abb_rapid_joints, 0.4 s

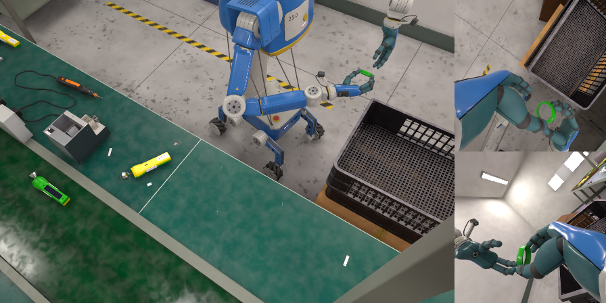R joints 12 43 -37 120 132 -2 -3, 486 1 916, 1 100 8, 99 -2 12, 43, tips 15 16 124, 21 75 125, 4 73 126. L joints 94 75 -88 123 106 -53 151, 486 68 946, 6 -87 -49, -12 -49 86, 71, tips 15 -4 124, 21 -90 125, 4 -90 125. Torso joints 505. Base. Camera 837 -1056 2023, -39 33 -86, 71 70 -5
T_ROB_R: MoveAbsJ [12.4,42.9,-37.3,119.6,132.4,-1.7,-3.2], vmax, fine, tool0;
T_ROB_R: g_MoveTo 43.4;
T_ROB_R: Set_thumb [15.0,15.7,124.4];
T_ROB_R: Set_index [20.7,75.5,125.3];
T_ROB_R: Set_middle [4.0,72.7,125.5];
T_ROB_L: MoveAbsJ [94.1,74.9,-88.4,123.2,106.0,-53.1,151.3], vmax, fine, tool0;
T_ROB_L: g_MoveTo 70.7;
T_ROB_L: Set_thumb [15.2,-4.0,124.5];
T_ROB_L: Set_index [20.8,-89.9,125.1];
T_ROB_L: Set_middle [3.8,-89.7,125.3];
Set_torso [504.6];
Set_base [0.0,0.0,0.0];

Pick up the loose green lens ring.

T_ROB_R: MoveAbsJ [12.6,42.9,-37.4,119.7,132.4,-1.5,-3.2], vmax, fine, tool0;
T_ROB_R: g_MoveTo 28.2;
T_ROB_R: Set_thumb [17.0,34.7,121.4];
T_ROB_R: Set_index [20.3,67.7,123.9];
T_ROB_R: Set_middle [4.8,61.9,121.9];
T_ROB_L: MoveAbsJ [99.7,65.8,-91.0,124.2,96.3,-58.1,169.1], vmax, fine, tool0;
T_ROB_L: g_MoveTo 70.6;
T_ROB_L: Set_thumb [15.0,-3.8,124.5];
T_ROB_L: Set_index [21.1,-89.3,125.5];
T_ROB_L: Set_middle [3.8,-89.6,124.8];
